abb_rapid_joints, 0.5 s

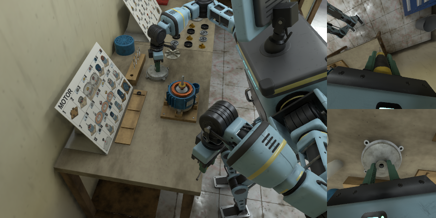R joints 122 63 -105 101 91 -80 33, 493 -373 53, 0 0 -100, -9 100 0, 31. L joints 155 69 -107 117 112 -103 -2, 393 351 257, 0 0 -100, 77 64 0, 29. Torso joints 424. Base. Camera 559 726 927, -6 -67 -74, -100 9 1
T_ROB_R: MoveAbsJ [121.7,62.9,-105.3,101.3,91.2,-80.5,32.7], vmax, fine, tool0;
T_ROB_R: g_MoveTo 30.9;
T_ROB_L: MoveAbsJ [155.3,69.2,-106.5,116.8,112.4,-103.0,-1.9], vmax, fine, tool0;
T_ROB_L: g_MoveTo 29.0;
Set_torso [424.2];
Set_base [0.0,0.0,0.0];

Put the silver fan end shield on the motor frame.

T_ROB_R: MoveAbsJ [125.6,62.9,-102.1,102.1,94.2,-86.8,37.3], vmax, fine, tool0;
T_ROB_R: g_MoveTo 0.9;
T_ROB_L: MoveAbsJ [155.3,69.3,-106.5,116.8,112.4,-103.0,-1.9], vmax, fine, tool0;
T_ROB_L: g_MoveTo 0.0;
Set_base [-0.1,0.0,0.0];
